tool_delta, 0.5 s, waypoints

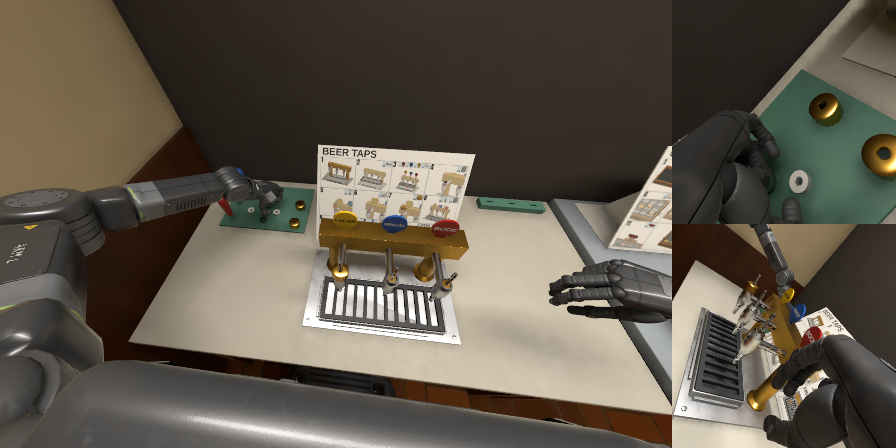R 413 405 129, -36 91 18, -82 -40 41, 26, tips 15 26 124, 24 67 126, 7 68 126, -10 40 66, -21 39 60. L -217 591 520, 0 100 0, -37 0 -93, 27, tips 16 -17 107, 16 -75 108, 7 -43 74, -10 -40 66, -22 -39 59. Base. Head 7 52. Camera 627, 0 80 60, 100 0 0

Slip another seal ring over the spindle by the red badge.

R500500500500500500501t500499500i500499500m500500500r500500500l500500500 L500500511500500500495t500497499i500504500m499500500r501500500l501500500 E499500
